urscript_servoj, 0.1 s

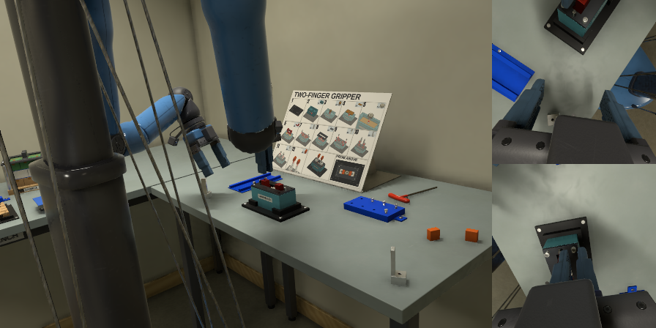R joints -39 16 89 0 -105 -41, 432 69 902, 0 0 -100, 98 -17 0, 12. L joints 16 -13 120 27 -106 -84, 360 195 909, 11 -43 -90, -97 -24 0, 80. Torso joints 753. Base. Camera -410 -699 1238, 68 68 -27, 68 -72 -10
servoj([-0.6796, 0.2793, 1.5543, 0.0029, -1.8310, -0.7153]) # right
rq_move(221) # right
servoj([0.2833, -0.2339, 2.0896, 0.4732, -1.8432, -1.4740]) # left
rq_move(37) # left
set_torso([0.753])
set_base([0.000, 0.000, 0.0000])

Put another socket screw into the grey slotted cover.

servoj([-0.6260, 0.2589, 1.6117, 0.0036, -1.8687, -0.7684]) # right
rq_move(210) # right
servoj([0.2817, -0.2340, 2.0901, 0.4728, -1.8428, -1.4726]) # left
set_base([0.000, 0.000, 0.0005])
